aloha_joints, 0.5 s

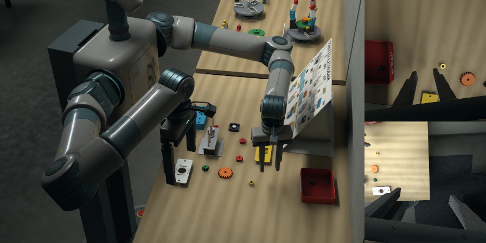R joints 115 65 -82 131 -62 104 -109, 398 -300 363, 0 0 -100, 0 -100 0, 128. L joints 78 21 -86 103 78 -93 18, 561 50 87, 1 1 -100, -89 -45 -1, 42. Torso joints 759. Base. Camera 848 -1220 1333, -34 70 -63, 92 40 -5
[1.364, 0.368, -1.508, 1.801, 1.364, -1.618, 0.322, 0.33, 2.003, 1.128, -1.438, 2.293, -1.074, 1.815, -1.898, 1.00, 0.759, 0.000, 0.000, 0.000]

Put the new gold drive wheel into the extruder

[1.302, 0.340, -1.577, 1.893, 1.298, -1.579, 0.179, 0.33, 2.002, 1.127, -1.439, 2.293, -1.075, 1.815, -1.897, 1.00, 0.759, 0.000, 0.000, 0.000]
